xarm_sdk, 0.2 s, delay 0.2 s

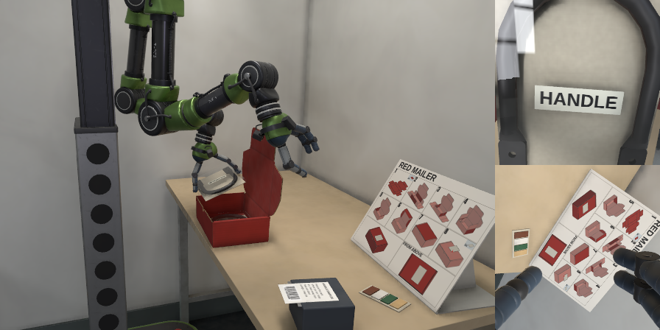R 362 -490 321, 71 0 -70, 57 58 58, 65, tips 0 -42 145, 12 40 147, -12 41 147. L 282 13 137, 37 -12 -92, -92 6 -38, 126, tips 0 85 139, 12 -83 141, -12 -83 140. Base. Camera -141 -1392 553, 35 91 -24, 94 -35 2
right.set_servo_cartesian([362.2, -489.9, 321.2, 140.3, 24.2, 116.4])
right.set_gripper_position(440)
right.move_thumb(0.0, -41.7, 145.5)
right.move_index(11.5, 40.5, 146.5)
right.move_middle(-11.5, 41.0, 146.7)
left.set_servo_cartesian([281.7, 13.2, 136.9, -157.7, -5.2, -95.8])
left.set_gripper_position(850)
left.move_thumb(0.0, 85.2, 138.6)
left.move_index(11.5, -83.2, 140.9)
left.move_middle(-11.5, -83.3, 140.4)
base.move(0.0, 0.0, 0.0)

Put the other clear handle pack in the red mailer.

right.set_servo_cartesian([362.4, -490.0, 320.5, 140.3, 24.2, 116.5])
right.set_gripper_position(443)
right.move_thumb(0.0, -41.2, 145.5)
right.move_index(11.5, 40.3, 146.6)
right.move_middle(-11.5, 41.1, 146.6)
left.set_servo_cartesian([286.2, -81.0, 139.8, -158.4, -5.3, -95.7])
left.move_thumb(0.0, 52.0, 149.6)
left.move_index(11.5, -52.8, 150.5)
left.move_middle(-11.5, -58.2, 149.1)
base.move(0.1, 0.0, 0.0)
